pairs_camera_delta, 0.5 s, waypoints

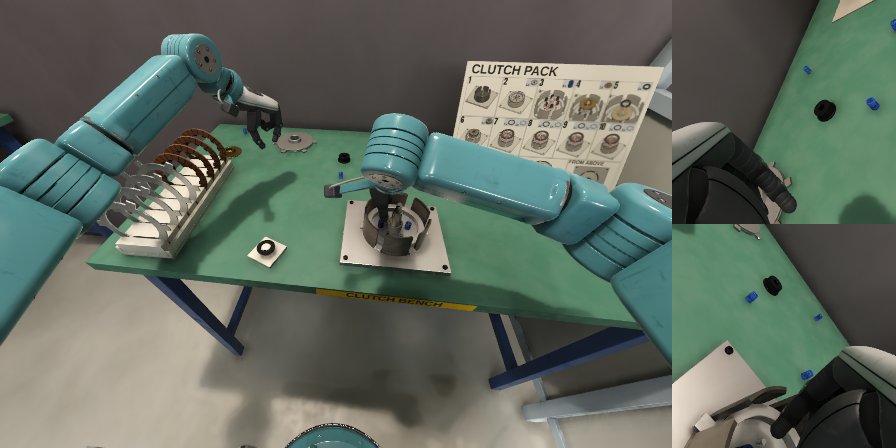R 99 -28 499, 17 68 71, 11 -73 67, 9, tips 15 30 125, 15 63 126, 6 44 72. L -168 -209 600, -6 60 80, -67 57 -47, 13, tips 15 -26 124, 16 -64 125, 6 -44 74. Base. Camera 423, 0 -68 -74

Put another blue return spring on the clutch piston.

R: position x=+80 y=-34 z=-37 rotation rx=+1.1 ry=-2.5 rz=+8.6 grip=-1 thumb thumb_x=-1 thumb_y=+0 thumb_z=+0 index index_x=+0 index_y=+0 index_z=+0 middle middle_x=+0 middle_y=+0 middle_z=+2 | L: position x=-4 y=-9 z=+5 rotation rx=+0.8 ry=-0.5 rz=+0.2 grip=-6 thumb thumb_x=+0 thumb_y=-6 thumb_z=-1 index index_x=+0 index_y=+6 index_z=-1 middle middle_x=+0 middle_y=+1 middle_z=+0
